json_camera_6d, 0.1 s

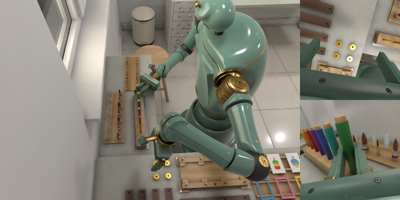R -64 -42 1249, -65 62 -45, -76 -53 38, 18. L 12 202 873, -30 58 76, -8 -81 58, 110. Base. Camera 1809, 0 -58 -81
{"right": {"position": [-0.064, -0.042, 1.249], "rotation": [0.000, -0.585, -0.811, -0.762, -0.525, 0.379], "gripper": 0.018}, "left": {"position": [0.012, 0.202, 0.873], "rotation": [-0.949, -0.117, -0.292, -0.080, -0.809, 0.582], "gripper": 0.110}, "base": [0.000, 0.000, 0.000]}

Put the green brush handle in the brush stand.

{"right": {"position": [-0.065, -0.039, 1.252], "rotation": [0.000, -0.584, -0.812, -0.761, -0.526, 0.378], "gripper": 0.033}, "left": {"position": [0.012, 0.202, 0.873], "rotation": [-0.949, -0.117, -0.292, -0.080, -0.809, 0.582], "gripper": 0.110}, "base": [0.000, 0.000, 0.000]}
